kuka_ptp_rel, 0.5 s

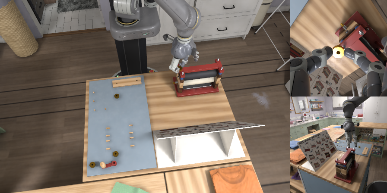R joints 23 23 61 110 -44 71 -103, 484 218 238, 0 -1 -100, -66 75 0, 22, tips 0 -24 175, 30 95 176, 0 21 177, -30 95 177. Torso joints 806. Base. Camera 1158 -5 1055, -54 4 -84, 13 99 -4

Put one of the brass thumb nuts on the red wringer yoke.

PTP_REL {A1 -3.06, A2 3.37, A3 -0.23, A4 -0.69, A5 -3.37, A6 -0.60, A7 1.76}
GRIP(6.8)
